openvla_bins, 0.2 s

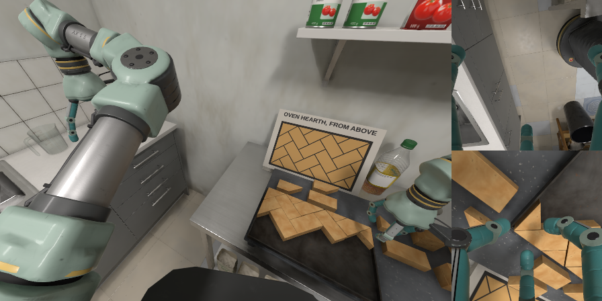R 469 232 481, 1 77 64, -95 -19 24, 45, tips 0 -31 147, 26 15 147, -26 15 147. L -364 -77 491, 0 78 63, 99 9 -11, 142, tips 0 82 147, 71 -41 147, -71 -41 147. Base. Camera 627, 0 -78 -63

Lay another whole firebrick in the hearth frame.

134 131 125 128 108 108 89 128 127 128 129 129 128 127 128 128 128 128 128 128 128 128 255 128 128 128 128 128 128 128 128 128 128 128 128
